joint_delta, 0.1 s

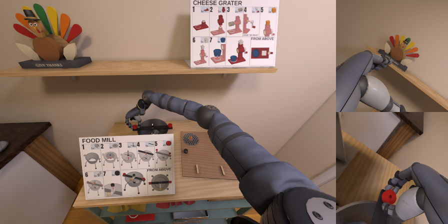R joints 82 19 -82 56 101 -58 -35, 676 -41 175, 0 1 -100, 41 91 0, 22, tips 15 26 124, 24 63 126, 6 64 125, -10 40 63, -21 39 57. L joints 16 46 55 140 83 -74 80, 373 330 550, 59 -80 -10, -78 -53 -33, 96, tips 15 12 123, 21 -106 124, 4 -106 125, -13 -107 122, -28 -104 102. Torso joints 799. Base. Camera 132 -34 646, 75 -31 -58, -39 -92 0

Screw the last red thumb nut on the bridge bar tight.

R532538423613372587823485t501508499i499496499m500496498r500500497l501500498 L501502498499499501502500 B500500500
